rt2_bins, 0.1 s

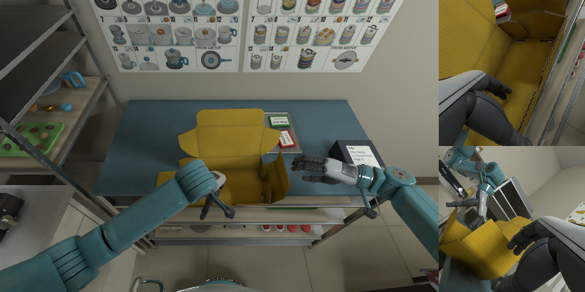R 433 -242 88, 34 68 -65, 12 66 74, 52, tips 15 13 125, 21 80 125, 4 81 126. L 370 23 38, -18 15 -97, -90 38 22, 96, tips 15 12 123, 21 -106 124, 4 -106 126. Base. Head 0 52. Camera 117 0 622, 62 0 -79, 0 -100 0

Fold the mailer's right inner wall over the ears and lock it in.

0 128 128 128 128 128 128 116 128 128 128 128 128 128 128 128 128 129 128 124 128 128 128 0 128 128 128 128 128 128 128 128 128 128 128 128 128 128
